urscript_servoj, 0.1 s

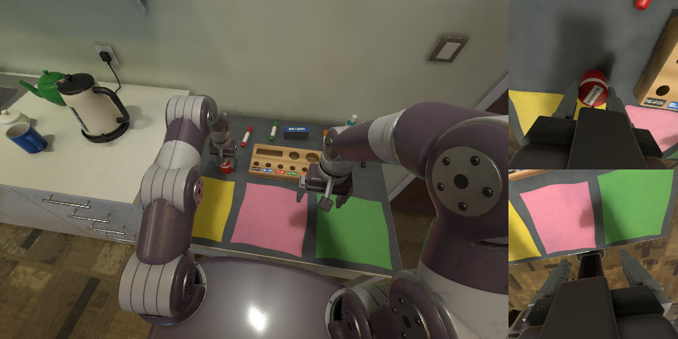R joints -16 0 18 122 0 40 16, 332 -111 1057, 0 0 -100, 0 -100 0, 94. L joints 4 65 0 77 0 37 -3, 556 223 851, 0 0 -100, 1 -100 0, 51. Torso joints 745. Base. Head 10 55. Camera 14 12 1610, 57 10 -82, 17 -99 0
servoj([-0.2813, -0.0002, 0.3140, 2.1356, -0.0003, 0.6926, 0.2816]) # right
rq_move(0) # right
servoj([0.0683, 1.1366, 0.0076, 1.3446, -0.0022, 0.6503, -0.0603]) # left
rq_move(116) # left
set_torso([0.745])
set_base([0.000, 0.000, 0.0000])
set_head([0.1666, 0.9550])

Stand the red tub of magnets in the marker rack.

servoj([0.0685, 1.1365, 0.0077, 1.3447, -0.0013, 0.6502, -0.0613]) # left
rq_move(143) # left
set_base([0.000, 0.000, 0.0002])
